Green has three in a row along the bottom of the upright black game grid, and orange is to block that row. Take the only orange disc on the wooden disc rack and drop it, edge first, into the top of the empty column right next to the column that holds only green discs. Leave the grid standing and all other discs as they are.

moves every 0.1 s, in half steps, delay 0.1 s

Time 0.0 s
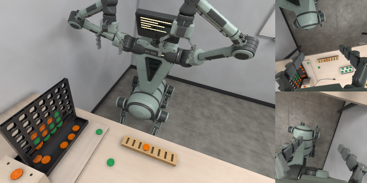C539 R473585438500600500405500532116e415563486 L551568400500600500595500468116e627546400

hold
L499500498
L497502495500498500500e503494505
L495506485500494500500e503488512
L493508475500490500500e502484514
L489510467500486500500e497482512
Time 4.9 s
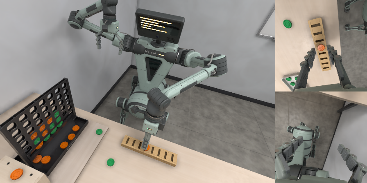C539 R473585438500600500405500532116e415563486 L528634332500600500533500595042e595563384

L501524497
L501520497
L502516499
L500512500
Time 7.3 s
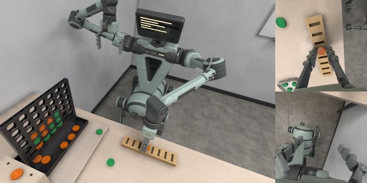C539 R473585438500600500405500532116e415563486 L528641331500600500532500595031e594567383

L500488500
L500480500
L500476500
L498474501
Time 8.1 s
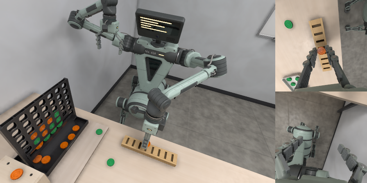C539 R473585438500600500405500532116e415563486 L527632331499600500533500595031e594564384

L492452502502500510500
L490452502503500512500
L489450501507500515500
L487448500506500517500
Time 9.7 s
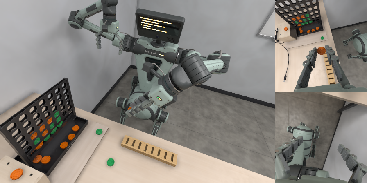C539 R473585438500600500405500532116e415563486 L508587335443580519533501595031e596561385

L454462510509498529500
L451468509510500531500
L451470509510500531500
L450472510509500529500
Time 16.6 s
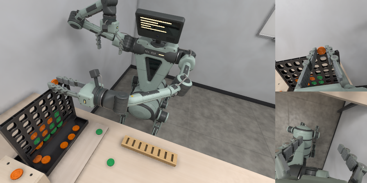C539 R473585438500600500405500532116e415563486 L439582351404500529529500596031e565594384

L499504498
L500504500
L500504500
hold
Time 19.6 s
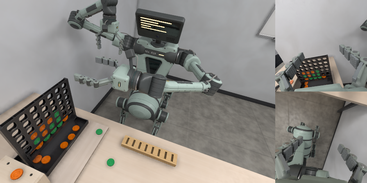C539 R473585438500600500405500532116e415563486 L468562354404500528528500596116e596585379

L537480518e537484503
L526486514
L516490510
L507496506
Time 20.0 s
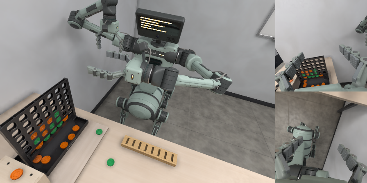C539 R473585438500600500405500532116e414563486 L476557358404500528528500596116e607582380

hold
L500500500
hold
hold
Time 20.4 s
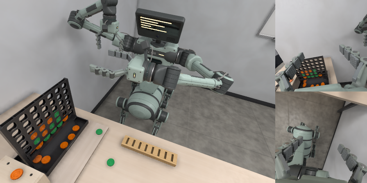C539 R473585438500600500405500532116e415563486 L477557358404500529529500596116e607582380

hold
hold
hold
hold
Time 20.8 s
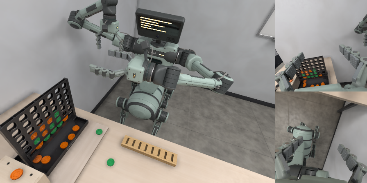C539 R473585438500600500405500532116e415563486 L477557358404500529529500596116e607582380

hold
hold
hold
hold
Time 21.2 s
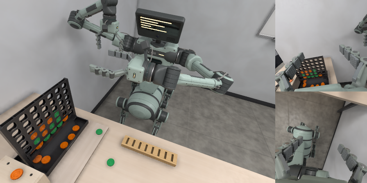C539 R473585438500600500405500532116e415563486 L477557358404500529529500596116e607582380

done
